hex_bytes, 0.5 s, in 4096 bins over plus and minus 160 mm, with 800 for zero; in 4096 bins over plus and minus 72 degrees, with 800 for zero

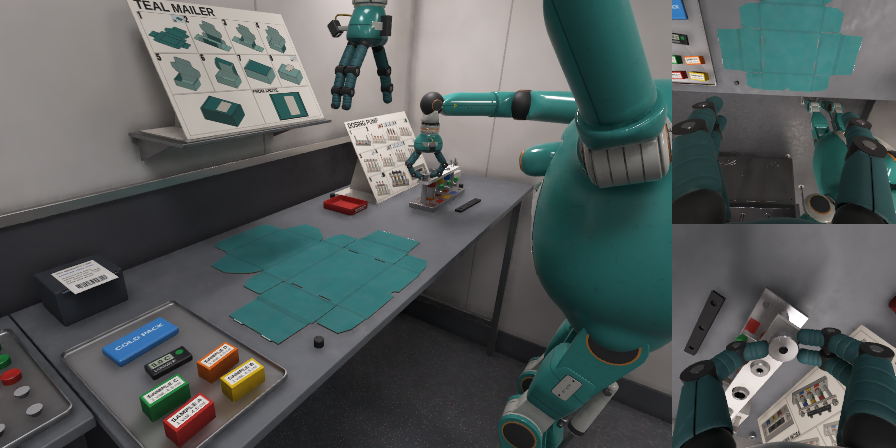R 294 357 1265, 0 100 2, -100 0 1, 27, tips 0 -23 130, 12 20 131, -12 21 131. L 55 64 760, -1 100 0, 62 1 78, 126, tips 0 75 145, 12 -74 147, -12 -74 147. Base. Camera 461, 0 38 92, 100 0 0

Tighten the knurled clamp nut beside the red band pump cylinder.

800800800800800800DD08008407DC8007AA7DD8007A67DD800800800800800800000800800800800800800800800800800800800
